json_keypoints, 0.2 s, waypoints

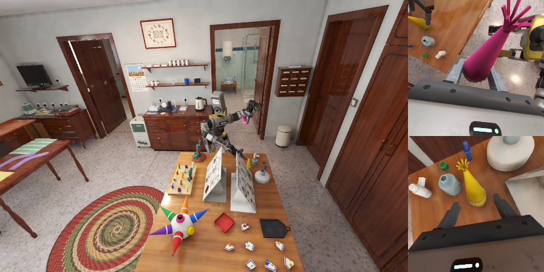R 652 -64 65, 47 54 -70, 75 -66 0, 77. L 379 120 348, -5 -25 -97, -98 17 0, 52. Base. Camera 1718 -924 1176, -80 33 -51, 41 91 -6
{"right": {"points": [595.6, -128.9, 149.1, 615.3, -32.0, 65.4, 688.6, -95.8, 65.3]}, "left": {"points": [384.8, 150.0, 464.2, 344.0, 125.8, 348.3, 414.6, 113.3, 348.3]}, "base": [0.0, 0.0, 0.000]}

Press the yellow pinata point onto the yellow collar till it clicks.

{"right": {"points": [597.8, -126.0, 144.1, 617.5, -29.2, 60.4, 690.9, -93.0, 60.4]}, "left": {"points": [385.0, 149.9, 464.2, 349.1, 124.9, 348.3, 410.0, 114.1, 348.3]}, "base": [-0.1, 0.0, 0.000]}
